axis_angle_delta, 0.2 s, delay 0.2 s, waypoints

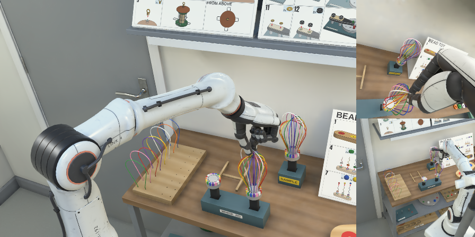R 496 -316 284, -2 2 -100, 66 -75 -3, 0, tips 21 52 177, 24 72 178, 9 62 100, -14 58 90, -31 56 81. Base. Camera -477 -362 1098, 79 21 -57, 15 -98 -14

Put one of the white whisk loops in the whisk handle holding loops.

position: 0.0 0.1 0.0; rotation: -0.67 -0.74 -0.04 0.1; gripper: 0.5; thumb: 0.0 -0.5 -0.1; index: -0.2 1.4 0.1; middle: 0.0 0.0 0.2; ring: 0.0 0.0 0.1; little: 0.1 0.0 0.1
base: 0.0 0.0 0.0
